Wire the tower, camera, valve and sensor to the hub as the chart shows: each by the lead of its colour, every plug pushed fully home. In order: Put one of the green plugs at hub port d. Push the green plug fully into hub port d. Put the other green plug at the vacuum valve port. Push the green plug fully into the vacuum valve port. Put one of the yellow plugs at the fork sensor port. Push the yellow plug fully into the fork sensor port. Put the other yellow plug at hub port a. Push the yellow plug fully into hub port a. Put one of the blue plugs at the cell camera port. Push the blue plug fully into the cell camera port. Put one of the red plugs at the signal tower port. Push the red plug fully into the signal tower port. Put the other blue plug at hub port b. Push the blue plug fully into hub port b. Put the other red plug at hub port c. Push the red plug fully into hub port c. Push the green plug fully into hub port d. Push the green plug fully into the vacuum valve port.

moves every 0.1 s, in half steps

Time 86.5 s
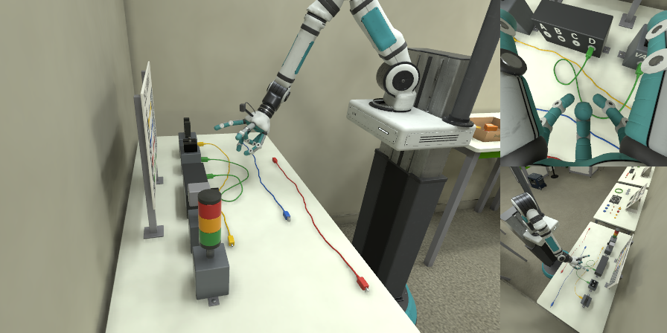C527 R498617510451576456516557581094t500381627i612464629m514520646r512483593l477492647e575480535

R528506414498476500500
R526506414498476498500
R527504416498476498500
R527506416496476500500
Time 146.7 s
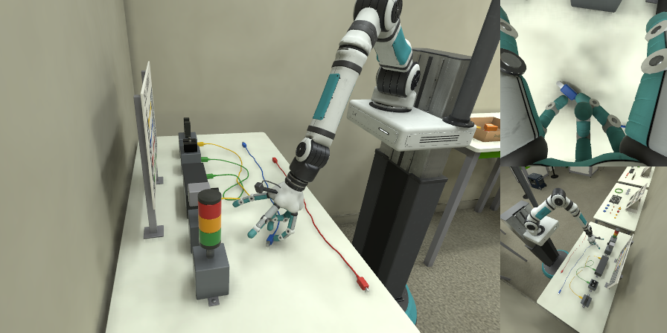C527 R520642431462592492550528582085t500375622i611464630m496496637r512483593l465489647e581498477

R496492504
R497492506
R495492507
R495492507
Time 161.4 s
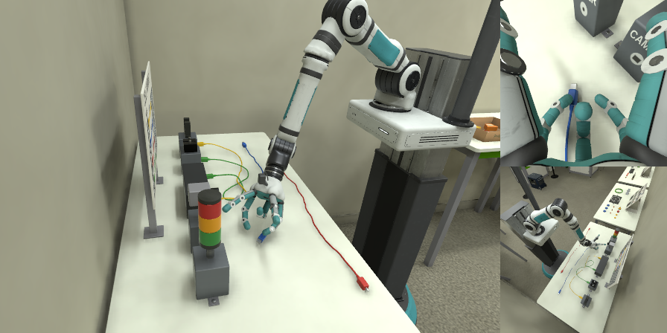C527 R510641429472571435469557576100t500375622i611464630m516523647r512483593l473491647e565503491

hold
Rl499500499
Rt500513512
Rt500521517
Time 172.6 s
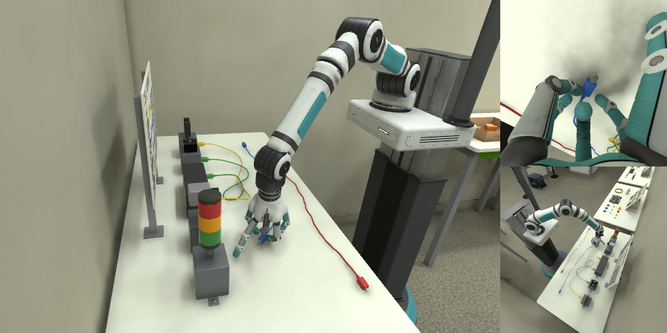C527 R517645428502599515453487587027t500484640i611464630m516523647r512483593l473491647e571516472

R498494504498500500500
R496494504496500500500
R497494506496500500500
R497494506496500500500
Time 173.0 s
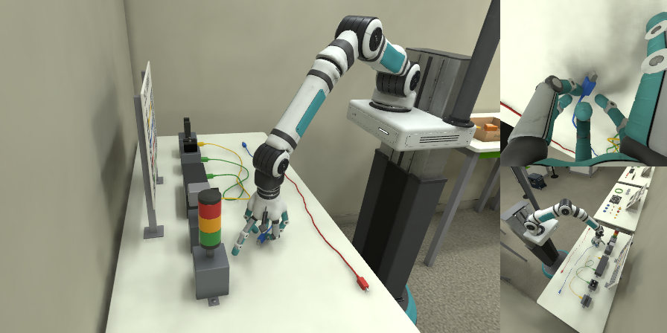C527 R516645429502599514453489588027t500484640i611464630m516523647r512483593l473491647e571515473

R498496504496500500500
hold
hold
R500496504498500500500
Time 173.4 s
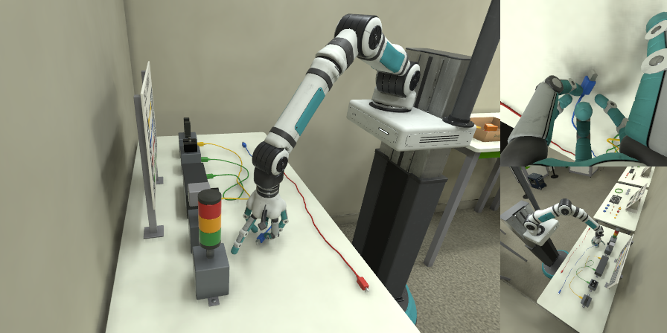C527 R516644429502599512453490588027t500484640i611464630m516523647r512483593l473491647e571514474

R498496504496500500500
R497496506494502501500
R497496506492504501500
R497496506490504503500
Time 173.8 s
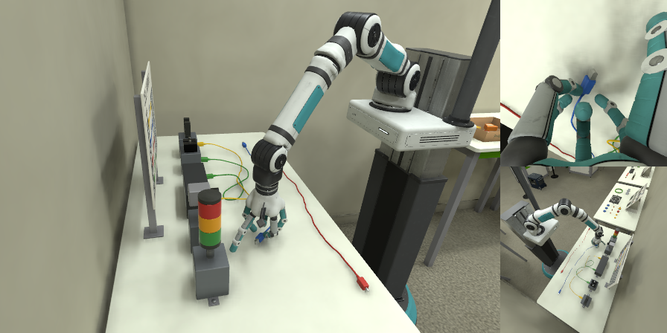C527 R515644430502600508454494589027t500484640i611464630m516523647r512483593l473491647e570513475

R497496506490504503500
R499498506490506501500
R497498506490510501500
R497498506488510503500
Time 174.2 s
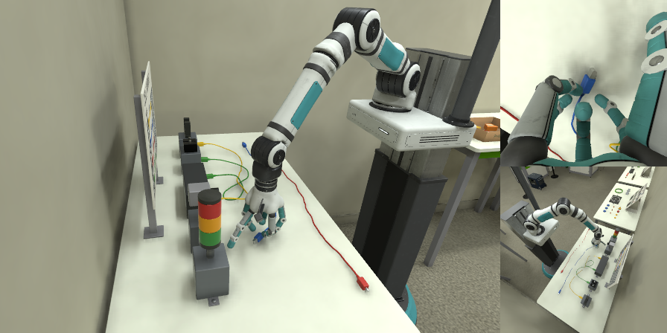C527 R514644430500600501459499591027t500484640i611464630m516523647r512483593l473491647e570510478

R499496506486508504500
R499498506486508504500
R499498506486510504500
R497498506488508503500
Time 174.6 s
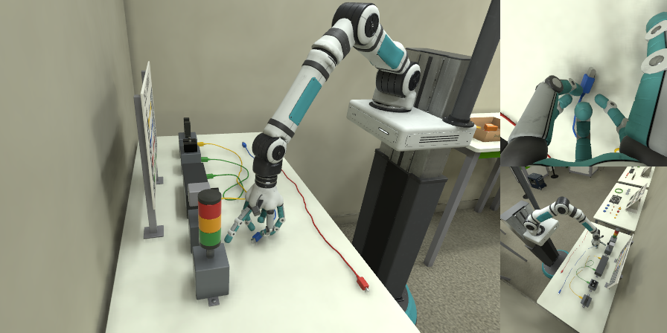C527 R513644431497600491465507593027t500484640i611464630m516523647r512483593l473491647e569507480

R497498508490506503500
hold
hold
hold
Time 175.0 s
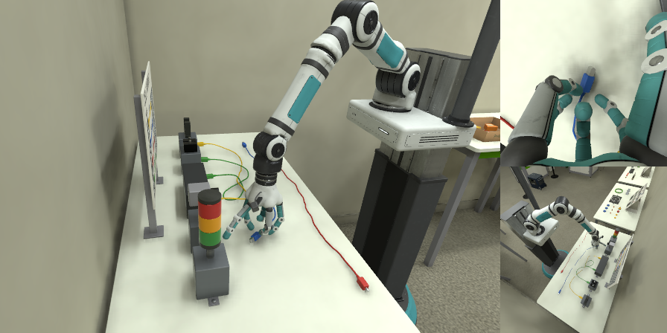C527 R513644431496599487467511594027t500484640i611464630m516523647r512483593l473491647e569506482

hold
hold
R502494500
R504490498
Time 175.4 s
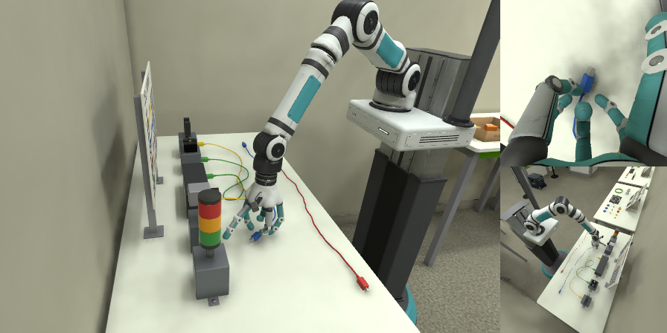C527 R513644431496599487467511594027t500484640i611464630m516523647r512483593l473491647e569506482

R506486497
R506484497
R506484495
R506484495
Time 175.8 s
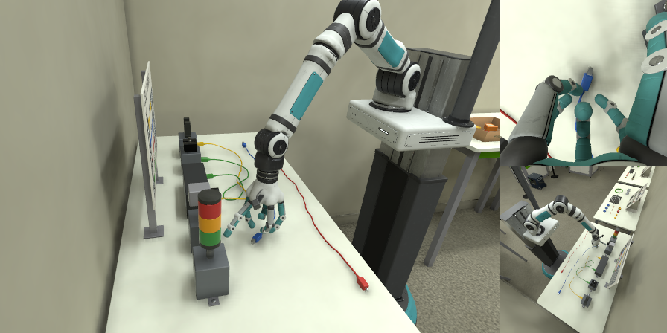C527 R514641430495599487467511594027t500484640i611464630m516523647r512483593l473491647e571504482

R506486497
R504488500
R502492500
hold
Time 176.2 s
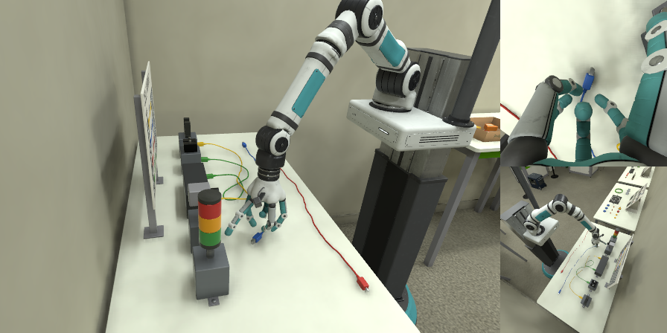C527 R514639429496599487467511594027t500484640i611464630m516523647r512483593l473491647e571503482

hold
hold
Rt500490501i491503508l506502501
Rt500486505i489504509
Rt500474510i488504509
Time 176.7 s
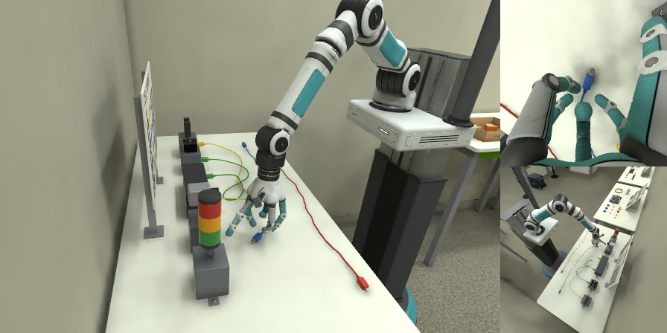C527 R514639429496599487467511594032t500477642i605466635m516523647r512483593l476492648e571503482

Rt500474508i488504508l507502499
Rt500474505i487504507l507502499
Rt500477501i487504507
Rt500478499i487504506
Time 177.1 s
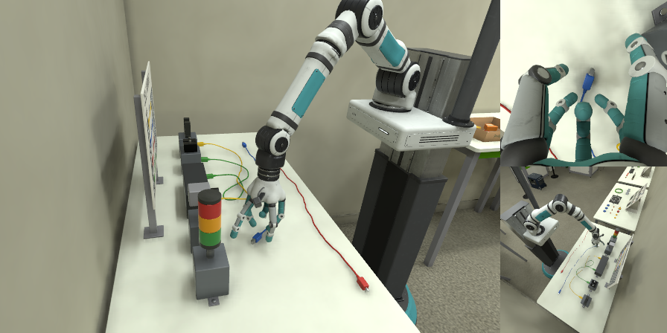C527 R514639429496599487467511594053t500445651i591471644m516523647r512483593l483494647e571503482

Rt500478497i487504505
Rt500478496i487504505
Rt500478494i486504504
Rt500479493i486504503
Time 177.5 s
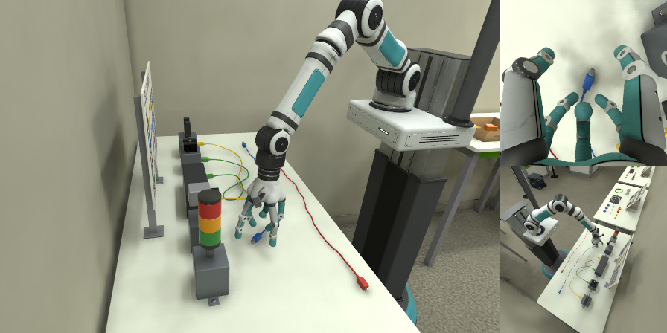C527 R514639429496599487467511594071t500418647i576475650m516523647r512483593l484495647e571503482

Rt500479491i486505503
Rt500481490i486505502
R500498502500504500500t500485492i486505501
R496498502502508498500t500490494i486505501
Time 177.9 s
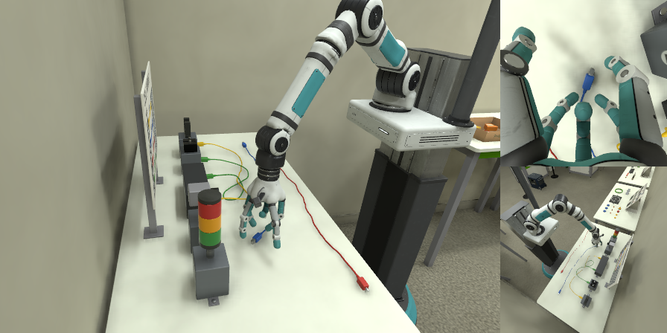C527 R514639429495599487469511594087t500394636i559481652m516523647r512483593l484495647e571503482

R494498501502510498500t500493496i486504500
R494498501504514498500t500494496i486504499
R494498503504516500500t500494497i486504499
R494498503504516500500t500495497i487504498
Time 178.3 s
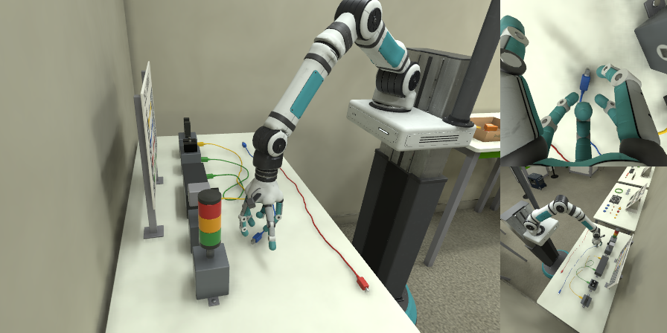C527 R513639429496599490478509597093t500385631i543486652m516523647r512483593l484495647e571504481

R494498501504516498500t500494496i489504498
R494498501504516498500t500492493i489504498
R494498501504514500500i490503499
R494498501504512500500t500497497i491503499
